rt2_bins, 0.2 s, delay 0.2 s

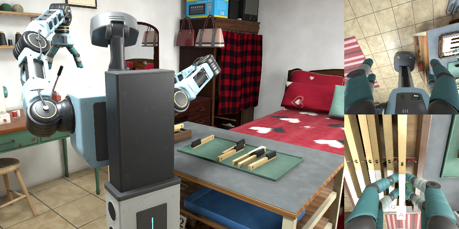R 425 -397 81, 0 0 -100, -98 -22 0, 7, tips 19 -10 130, 19 13 130, -19 12 131, -19 -11 131. L 475 60 429, 0 0 -100, 0 -100 0, 112, tips 19 66 131, 19 -66 131, -19 -66 131, -19 66 131. Base. Camera -874 406 520, 81 -54 -23, -56 -83 0

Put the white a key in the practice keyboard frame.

0 128 127 126 126 127 128 255 128 128 128 128 128 128 128 128 128 128 128 128 128 128 128 128 128 128 0 128 128 128 128 128 128 128 128 128 128 128 128 128 128 128
